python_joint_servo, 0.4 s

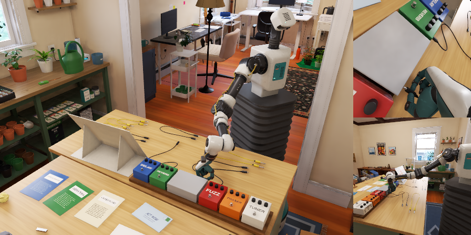R joints 22 48 57 33 -95 121, 363 -651 34, 34 24 -91, -75 -52 -42, 1, tips 19 34 106, 20 55 108, 7 45 63, -10 43 56, -22 42 51. Torso joints 430. Base. Camera 1379 -1299 1051, -80 37 -48, 42 91 0
arm.servo_j([0.389, 0.840, 0.991, 0.572, -1.653, 2.109])
arm.gripper.move(0.001)
arm.move_thumb(0.019, 0.034, 0.106)
arm.move_index(0.020, 0.055, 0.108)
arm.move_middle(0.007, 0.045, 0.063)
arm.move_ring(-0.010, 0.043, 0.056)
arm.move_little(-0.022, 0.042, 0.051)
torso.move(0.430)
base.move(0.000, 0.000, 0.000)

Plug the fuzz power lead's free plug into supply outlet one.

arm.servo_j([0.433, 0.828, 0.932, 0.540, -1.636, 2.074])
arm.gripper.move(0.000)
arm.move_thumb(0.020, 0.041, 0.103)
arm.move_index(0.020, 0.047, 0.103)
arm.move_middle(0.007, 0.045, 0.064)
arm.move_ring(-0.010, 0.043, 0.055)
